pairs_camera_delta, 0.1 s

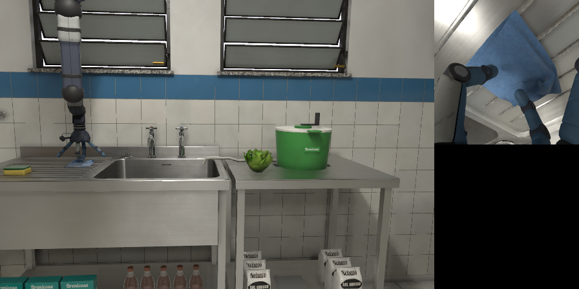R -721 71 1655, -2 98 19, -12 -19 97, 40, tips 0 -27 147, 114 0 129, 0 28 146, -114 0 130. Base. Camera 1229, 1 -99 -13

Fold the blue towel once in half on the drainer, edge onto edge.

position x=+1 y=+15 z=-8 rotation rx=+0.0 ry=-2.5 rz=-0.3 grip=-4 thumb thumb_x=+0 thumb_y=+1 thumb_z=+0 index index_x=+0 index_y=+0 index_z=-1 middle middle_x=+0 middle_y=-1 middle_z=+0 ring ring_x=+0 ring_y=+0 ring_z=-1
